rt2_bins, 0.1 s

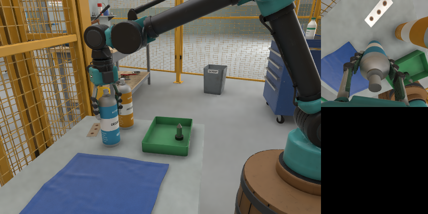R 684 458 929, 0 0 -100, 0 -100 0, 64. Camera -43 709 1252, 78 -50 -38, -55 -83 -2

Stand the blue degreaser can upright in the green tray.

0 128 128 128 128 128 128 137
